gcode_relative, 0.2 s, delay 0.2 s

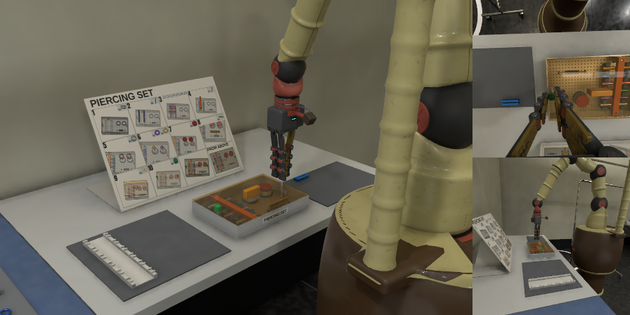R 516 -70 75, 1 0 -100, -15 99 0, 14. Base. Camera -428 726 605, 77 -52 -37, -56 -83 2

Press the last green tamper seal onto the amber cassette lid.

G91 G1 X-0.1 Y0.1 Z-2.5 A0.0 B0.0 C0.0 S7.8
